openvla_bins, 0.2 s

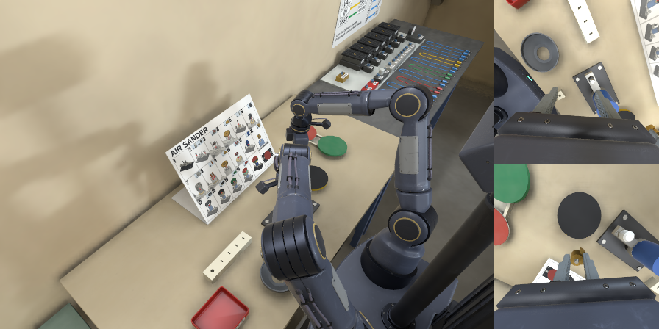R 182 -40 1198, 1 69 72, 2 72 -69, 24. L 120 137 971, 1 69 72, -28 -69 67, 71. Base. Camera 969, -1 -70 -72

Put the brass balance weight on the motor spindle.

125 142 95 128 129 129 28 121 142 119 128 92 91 172 128 128 128
